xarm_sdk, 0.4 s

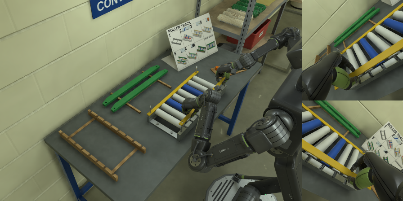R 437 -210 143, 0 0 -100, 100 0 0, 5, tips 16 33 124, 16 61 125, 7 45 63, -10 43 56, -22 42 51. L 437 129 144, 0 0 -100, -100 0 0, 6, tips 15 -31 124, 16 -59 125, 7 -45 63, -10 -43 56, -22 -42 51. Base. Camera -1 986 1156, 45 -55 -70, -77 -63 0
right.set_servo_cartesian([436.8, -209.8, 143.4, -179.9, 0.0, 90.0])
right.set_gripper_position(47)
right.move_thumb(15.8, 32.9, 124.0)
right.move_index(16.3, 61.1, 125.2)
right.move_middle(6.6, 45.3, 62.5)
right.move_ring(-10.1, 43.2, 55.7)
right.move_little(-21.8, 41.5, 51.3)
left.set_servo_cartesian([436.9, 128.6, 143.7, 180.0, 0.2, -90.0])
left.set_gripper_position(53)
left.move_thumb(15.3, -30.9, 124.0)
left.move_index(15.7, -59.1, 125.2)
left.move_middle(6.8, -44.7, 63.0)
left.move_ring(-10.0, -43.3, 55.8)
left.move_little(-22.0, -42.1, 50.6)
base.move(0.0, 0.0, 0.0)

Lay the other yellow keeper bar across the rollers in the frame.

right.set_servo_cartesian([435.3, -209.3, 131.2, -179.7, 0.0, 89.6])
right.set_gripper_position(0)
right.move_thumb(20.2, 66.0, 108.9)
right.move_index(21.4, 29.5, 109.1)
right.move_middle(6.6, 44.5, 63.1)
right.move_ring(-10.2, 43.5, 55.4)
right.move_little(-21.1, 40.6, 52.0)
left.set_servo_cartesian([437.3, 128.7, 131.6, 179.9, 0.3, -90.4])
left.set_gripper_position(0)
left.move_thumb(20.2, -65.0, 108.9)
left.move_index(21.7, -27.8, 108.8)
left.move_middle(6.7, -44.8, 62.9)
left.move_ring(-10.2, -42.8, 55.6)
left.move_little(-21.5, -41.7, 50.9)
base.move(0.1, 0.0, 0.0)
